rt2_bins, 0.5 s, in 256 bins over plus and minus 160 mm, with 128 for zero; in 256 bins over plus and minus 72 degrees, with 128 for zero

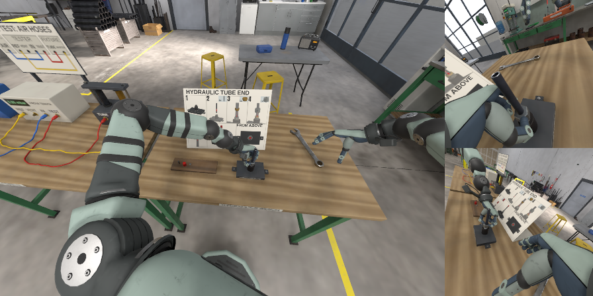R 593 -161 201, -34 24 -91, 57 82 0, 81, tips 13 -10 103, 18 89 104, 3 89 105, -11 90 102. L 526 78 68, -16 -39 -90, -93 37 1, 10, tips 14 -23 91, 16 -55 91, 5 -36 56, -8 -34 50. Base. Head 25 49. Camera 124 35 614, 59 28 -76, 43 -90 0

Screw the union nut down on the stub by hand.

0 128 127 128 128 128 128 0 128 128 128 128 128 128 128 128 128 128 128 128 127 128 128 128 128 27 255 128 133 131 127 123 132 128 127 127 128 127 127 128 128 128 128 128
